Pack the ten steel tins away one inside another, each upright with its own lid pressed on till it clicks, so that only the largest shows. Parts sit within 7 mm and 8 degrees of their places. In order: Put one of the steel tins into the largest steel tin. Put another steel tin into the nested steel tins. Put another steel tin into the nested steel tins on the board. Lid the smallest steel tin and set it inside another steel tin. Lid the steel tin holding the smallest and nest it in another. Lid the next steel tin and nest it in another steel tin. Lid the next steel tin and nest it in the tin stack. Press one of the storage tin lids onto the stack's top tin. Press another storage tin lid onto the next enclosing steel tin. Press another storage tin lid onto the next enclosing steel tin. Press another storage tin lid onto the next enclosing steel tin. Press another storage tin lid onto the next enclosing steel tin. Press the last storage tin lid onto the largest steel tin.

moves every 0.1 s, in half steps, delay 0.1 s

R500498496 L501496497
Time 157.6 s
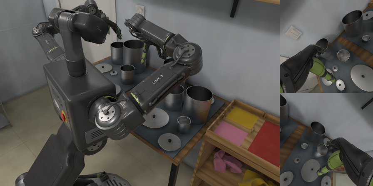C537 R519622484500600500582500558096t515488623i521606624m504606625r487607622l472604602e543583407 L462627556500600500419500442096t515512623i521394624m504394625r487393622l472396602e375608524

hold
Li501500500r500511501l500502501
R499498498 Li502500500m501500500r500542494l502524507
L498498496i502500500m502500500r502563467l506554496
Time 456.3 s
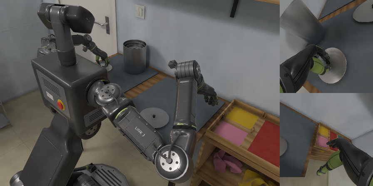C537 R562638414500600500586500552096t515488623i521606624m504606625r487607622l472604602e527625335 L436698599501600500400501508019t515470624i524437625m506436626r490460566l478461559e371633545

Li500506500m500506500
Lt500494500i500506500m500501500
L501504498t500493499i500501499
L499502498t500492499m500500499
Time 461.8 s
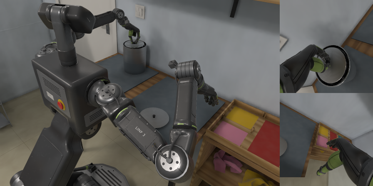C537 R563638414500600500586500552096t515488623i521606624m504606625r487607622l472604602e527625335 L495649599500600500410500457006t514463624i524443625m506441625r490457556l478458551e410612549

L496512499
L498512499
L499510498
L499510498
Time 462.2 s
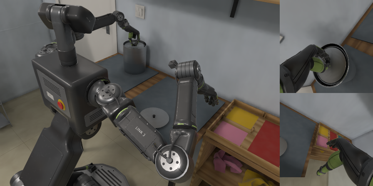C537 R563638414500600500586500552096t515488623i521606624m504606625r487607622l472604602e527625335 L495653599500600500410500457006t514463624i524443625m506441625r490457556l478458551e409614549

L499510498e498498499
L498510499
L496508499
L496510499
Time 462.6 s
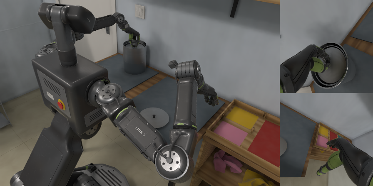C537 R563638414500600500586500552096t515488623i521606624m504606625r487607622l472604602e527625335 L495655599500600500410500457006t514463624i524443625m506441626r490457556l478458551e409614549

L496508499
hold
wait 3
L496508501
L496514501
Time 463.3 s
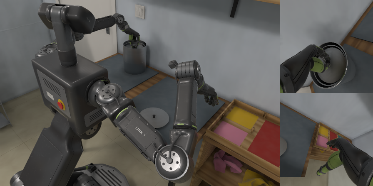C537 R563638414500600500586500552096t515488623i521606624m504606625r487607622l472604602e527625335 L495656599501600500410500457006t514463624i524443625m506441626r490457556l478458551e409614550

L496520501
L499524502
L499528502
L496530501
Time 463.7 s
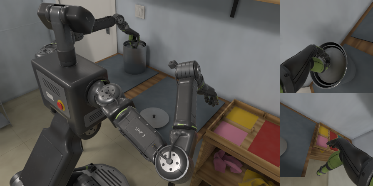C537 R562638413500600500586500552096t515488623i521606624m504606625r487607622l472604602e527625335 L495656599501600500410501457006t514463624i524443625m506441626r490457556l478458551e409615549

Lt503483494i498507497
L499528502
L499522502
L499516502
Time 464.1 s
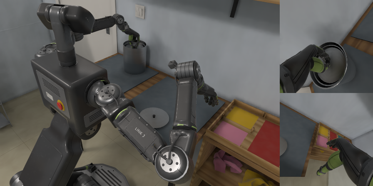C537 R562638413500600500586500552096t515488623i521606624m504606625r487607622l472604602e527625335 L495656599501600500410501457006t514463624i524442625m505440625r490457556l478458551e409615549

L499506502
L496498501
L496492501
L496486501
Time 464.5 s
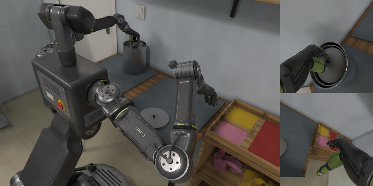C537 R563638414500600500586500552096t515488623i521606624m504606625r487607622l472604602e527625335 L495656599500600500410500457006t514463624i523442625m506441625r490457556l478458551e410615549

hold
L496486499
hold
hold
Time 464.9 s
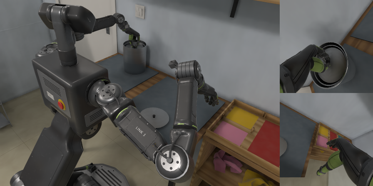C537 R563638414499600500586500551096t515488623i521606624m504606625r487607622l472604602e527625335 L495656599500600499410500457006t515462624i524442625m506440626r490457556l478458551e409614549

Lt501491497i499505499m500507497
Lt501491496i499505498
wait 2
Lt501493497i499504498m500506496r499500500
Lt500501500i500499500m500501498r500501502l501502502
Lt500511502i500494501m501496500r500502505l500501504
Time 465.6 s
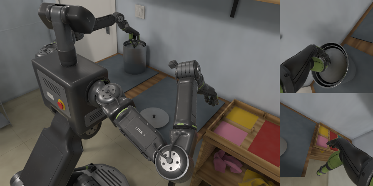C537 R563638414500600500586500552096t515488623i521606624m504606625r487607622l472604602e527625335 L495654599500600500410500457000t515455622i523444624m506442625r490458556l478458551e409614549

Lt500515503i501493501m501494500r500502509l500502505
Lt499517503i501492501l500501504
Lt500509501m500496500l500500502
Lt500502500i500499500m500499500r500500502l501500502
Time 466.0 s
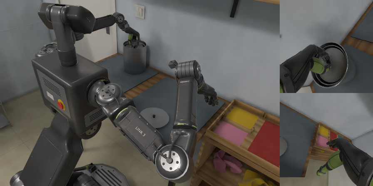C537 R563638414500600500586500552096t515488623i521606624m504606625r487607622l472604602e527625335 L495655599500600500410500457020t515471624i524436625m506436625r490460565l478461557e409614549

hold
Ll500500502
L498496501l500500502
L498492501
L500486500
L500474500
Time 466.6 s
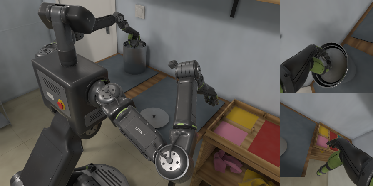C537 R563638414500600500586500552096t515488623i521606624m504606625r487607622l472604602e527625335 L495654599500600500410500457019t515470624i524436625m506436625r490460566l478461560e409614549

L498456499
L495446495
L492442492
L484450479500504500500
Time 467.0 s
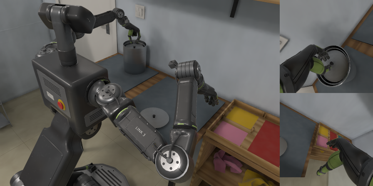C537 R563638414500600500586500552096t515488623i521606624m504606625r487607622l472604602e527625335 L495647599500600500410500457019t515470624i524436625m506436625r490460566l478461560e410611549

L471462460500506500500e455476503
L464476447500508500500
L464486447500510500500
L468500446500510500500
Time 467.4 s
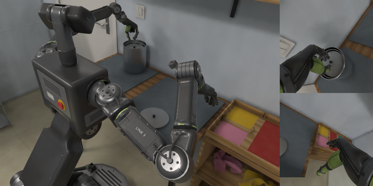C537 R563638414499600500586500552096t515488623i521606624m504606625r487607622l472604602e527626335 L490638592500600500408500461019t515470624i524436625m506436625r490460566l478461560e402606549

L467512438498512501500
L464526427498516501500
L460536417498518501500
L456544410498520501500e436516494
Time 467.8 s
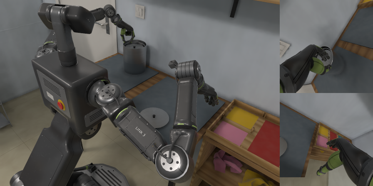C537 R563638414499600500586500552096t515488623i521606624m504606625r487607622l472604602e527626335 L483641578500600500405500469019t515470624i524436625m506436625r490460566l478461560e390609549

L457546406500522500500
L457550406500524500500
L454556409498522501500
L449564416498522501500
